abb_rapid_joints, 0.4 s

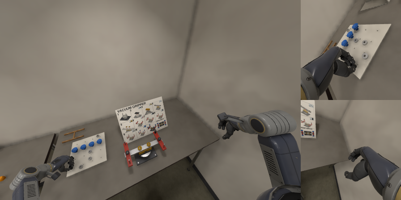R joints 82 51 -54 123 42 -105 27, 393 -390 369, 0 0 -100, 92 -39 0, 44, tips 15 18 124, 24 76 125, 6 76 125, -10 40 66, -22 39 59. L joints 82 27 -41 60 51 -64 -67, 406 512 43, 0 0 -100, -99 17 0, 8, tips 15 -35 124, 24 -57 126, 6 -58 125, -10 -40 59, -21 -40 53. Torso joints 779. Base. Camera 119 -5 804, 79 -5 -61, -7 -100 0
T_ROB_R: MoveAbsJ [82.1,51.1,-53.6,122.9,42.5,-105.3,27.3], vmax, fine, tool0;
T_ROB_R: g_MoveTo 43.7;
T_ROB_R: Set_thumb [14.6,17.6,124.2];
T_ROB_R: Set_index [23.9,76.4,125.2];
T_ROB_R: Set_middle [6.3,76.2,125.4];
T_ROB_R: Set_ring [-9.8,40.1,65.9];
T_ROB_R: Set_little [-21.5,38.8,59.3];
T_ROB_L: MoveAbsJ [81.6,26.9,-40.9,60.4,51.4,-63.5,-66.8], vmax, fine, tool0;
T_ROB_L: g_MoveTo 7.6;
T_ROB_L: Set_thumb [15.3,-35.2,124.2];
T_ROB_L: Set_index [24.0,-57.4,125.7];
T_ROB_L: Set_middle [5.6,-58.1,124.7];
T_ROB_L: Set_ring [-9.8,-39.9,59.0];
T_ROB_L: Set_little [-21.1,-40.0,53.2];
Set_torso [779.4];
Set_base [0.0,0.0,0.0];

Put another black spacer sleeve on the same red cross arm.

T_ROB_R: MoveAbsJ [82.1,51.0,-53.7,122.9,42.4,-105.2,27.2], vmax, fine, tool0;
T_ROB_R: g_MoveTo 44.2;
T_ROB_R: Set_thumb [14.7,17.6,124.2];
T_ROB_R: Set_index [23.9,76.4,125.1];
T_ROB_R: Set_middle [6.3,76.9,124.9];
T_ROB_R: Set_ring [-9.9,40.2,65.9];
T_ROB_R: Set_little [-21.3,38.7,59.3];
T_ROB_L: MoveAbsJ [84.9,21.3,-44.3,76.2,45.1,-69.7,-57.1], vmax, fine, tool0;
T_ROB_L: g_MoveTo 0.0;
T_ROB_L: Set_thumb [15.9,-41.5,122.3];
T_ROB_L: Set_index [23.0,-52.9,124.3];
T_ROB_L: Set_middle [6.0,-56.1,123.8];
T_ROB_L: Set_ring [-9.8,-41.3,56.9];
T_ROB_L: Set_little [-21.1,-40.9,51.5];
